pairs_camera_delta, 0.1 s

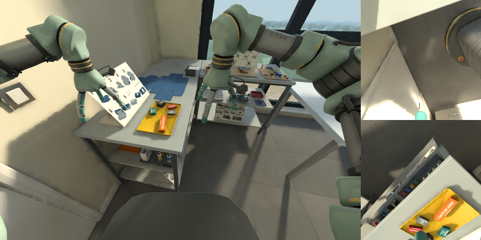R 122 -50 461, 0 74 67, -100 0 0, 142, tips 0 -82 147, 71 41 147, -71 41 147. L -310 -51 490, 0 74 67, 100 0 0, 142, tips 0 82 147, 71 -41 147, -71 -41 147. Base. Head 0 42. Camera 1409, 0 -74 -67

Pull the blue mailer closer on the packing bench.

R: position x=+1 y=+0 z=+0 rotation rx=+0.1 ry=-0.1 rz=+0.1 | L: position x=+1 y=+0 z=+0 rotation rx=+0.0 ry=-0.1 rz=+0.1 | base forward=+18 left=-33 turn_left=+2.2
